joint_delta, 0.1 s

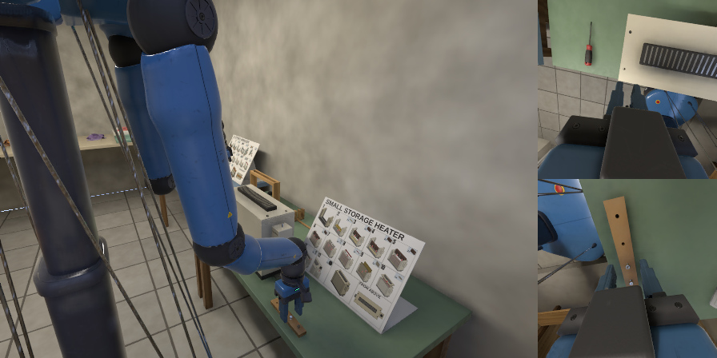R joints -22 3 63 0 -65 -68, 385 -91 37, 0 0 -100, 100 0 0, 44. L joints 34 0 120 0 -103 -36, 406 439 338, 24 17 -96, 0 -99 -17, 17. Torso joints 843. Base. Camera -31 -646 708, 49 81 -32, 86 -51 0

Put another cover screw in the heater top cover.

R500510474501516496478 L500500501500500500500 B500500500
